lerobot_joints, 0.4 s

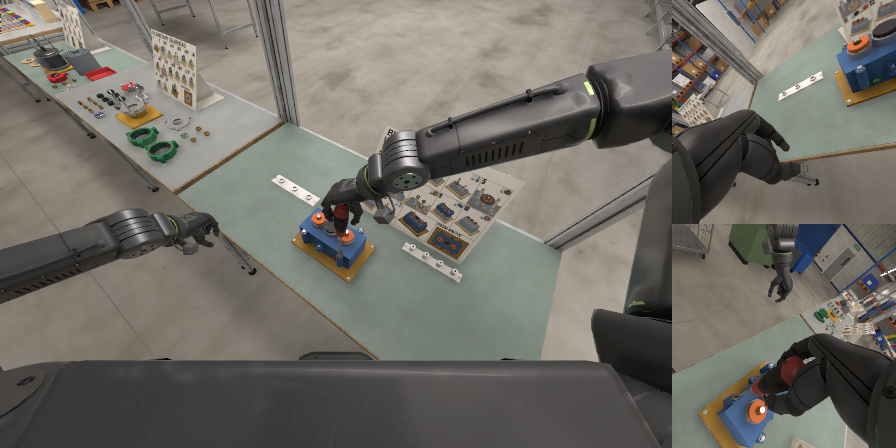R joints 117 32 -127 123 84 -26 23, 414 -13 1142, -1 -2 -100, 35 94 -3, 38, tips 12 14 104, 20 65 106, 5 64 105, -9 34 52, -18 33 47. L joints 44 87 -71 127 42 -42 50, 421 324 1042, 0 0 -100, -99 17 0, 10, tips 13 -24 105, 13 -56 106, 5 -37 62, -9 -34 55, -18 -33 50. Torso joints 893. Base. Head 0 56. Camera 124 1 1551, 56 0 -83, 0 -100 0
{"right_j1.pos": 117.0, "right_j2.pos": 31.9, "right_j3.pos": -126.7, "right_j4.pos": 122.5, "right_j5.pos": 84.1, "right_j6.pos": -26.2, "right_j7.pos": 23.0, "right_grip.pos": 47, "right_thumb_x.pos": 12.0, "right_thumb_y.pos": 14.0, "right_thumb_z.pos": 104.1, "right_index_x.pos": 20.1, "right_index_y.pos": 64.7, "right_index_z.pos": 105.7, "right_middle_x.pos": 4.8, "right_middle_y.pos": 64.0, "right_middle_z.pos": 105.0, "right_ring_x.pos": -8.7, "right_ring_y.pos": 33.9, "right_ring_z.pos": 52.0, "right_little_x.pos": -18.0, "right_little_y.pos": 32.9, "right_little_z.pos": 47.0, "left_j1.pos": 44.0, "left_j2.pos": 86.8, "left_j3.pos": -70.9, "left_j4.pos": 126.7, "left_j5.pos": 41.7, "left_j6.pos": -41.9, "left_j7.pos": 50.3, "left_grip.pos": 12, "left_thumb_x.pos": 13.0, "left_thumb_y.pos": -23.7, "left_thumb_z.pos": 105.0, "left_index_x.pos": 12.7, "left_index_y.pos": -55.7, "left_index_z.pos": 105.7, "left_middle_x.pos": 5.4, "left_middle_y.pos": -36.7, "left_middle_z.pos": 62.3, "left_ring_x.pos": -8.5, "left_ring_y.pos": -33.9, "left_ring_z.pos": 55.3, "left_little_x.pos": -18.1, "left_little_y.pos": -33.2, "left_little_z.pos": 49.7, "t1.pos": 893.0, "forward.pos": 0.0, "left.pos": 0.0, "turn_left.pos": 0.0, "pan.pos": 0.0, "tilt.pos": 55.9}

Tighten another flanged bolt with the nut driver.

{"right_j1.pos": 96.8, "right_j2.pos": 32.6, "right_j3.pos": -104.1, "right_j4.pos": 103.9, "right_j5.pos": 124.2, "right_j6.pos": -55.0, "right_j7.pos": -57.6, "right_grip.pos": 47, "right_thumb_x.pos": 12.0, "right_thumb_y.pos": 14.1, "right_thumb_z.pos": 104.2, "right_index_x.pos": 20.1, "right_index_y.pos": 64.6, "right_index_z.pos": 105.7, "right_middle_x.pos": 4.8, "right_middle_y.pos": 64.2, "right_middle_z.pos": 105.0, "right_ring_x.pos": -8.7, "right_ring_y.pos": 33.7, "right_ring_z.pos": 54.9, "right_little_x.pos": -17.3, "right_little_y.pos": 32.2, "right_little_z.pos": 49.1, "left_j1.pos": 44.0, "left_j2.pos": 86.9, "left_j3.pos": -70.9, "left_j4.pos": 126.6, "left_j5.pos": 41.8, "left_j6.pos": -41.7, "left_j7.pos": 50.2, "left_grip.pos": 12, "left_thumb_x.pos": 12.8, "left_thumb_y.pos": -23.2, "left_thumb_z.pos": 105.0, "left_index_x.pos": 12.6, "left_index_y.pos": -55.4, "left_index_z.pos": 105.7, "left_middle_x.pos": 5.3, "left_middle_y.pos": -36.0, "left_middle_z.pos": 61.7, "left_ring_x.pos": -8.6, "left_ring_y.pos": -33.9, "left_ring_z.pos": 55.0, "left_little_x.pos": -18.1, "left_little_y.pos": -33.3, "left_little_z.pos": 49.7, "t1.pos": 892.9, "forward.pos": 0.0, "left.pos": -0.1, "turn_left.pos": 0.0, "pan.pos": -0.1, "tilt.pos": 55.9}
